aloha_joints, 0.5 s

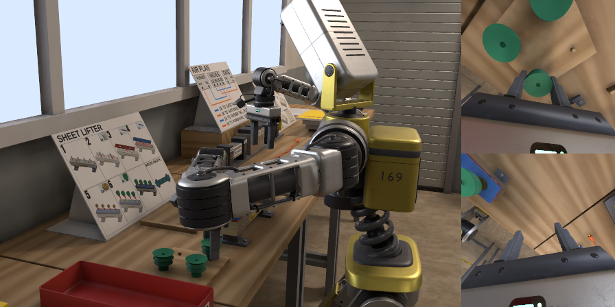R joints 106 85 -83 124 -75 108 -13, 310 -350 181, 0 0 -100, 81 -58 -1, 64. L joints 84 54 -90 133 84 -88 -68, 315 171 39, 0 0 -100, 54 -84 0, 45. Torso joints 375. Base. Camera -4 1193 526, 25 -94 -24, -96 -27 2
[1.458, 0.939, -1.574, 2.316, 1.459, -1.544, -1.191, 0.41, 1.857, 1.480, -1.448, 2.162, -1.307, 1.890, -0.220, 0.58, 0.375, 0.000, 0.000, 0.000]

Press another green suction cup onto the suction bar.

[1.662, 0.690, -1.449, 2.247, 1.742, -1.668, -0.879, 0.34, 1.858, 1.480, -1.447, 2.161, -1.306, 1.892, -0.219, 0.58, 0.374, 0.000, 0.000, 0.000]
